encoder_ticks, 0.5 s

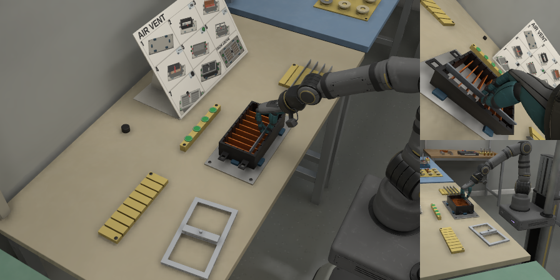R joints 122 8 117 127 -11 18 6, 468 -24 932, 4 2 -100, 100 -4 4, 0, tips 13 32 105, 20 43 106, 5 44 105. Torso joints 474. Base. Camera 76 924 1922, 36 -60 -71, -86 -50 -2
3431,2136,3381,3491,1921,2250,2113,0,13,32,105,20,43,106,5,44,105,474,0,0,2048

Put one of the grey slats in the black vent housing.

3368,2115,3310,3477,1992,2258,2051,3,13,30,105,20,46,106,5,46,105,474,0,0,2048
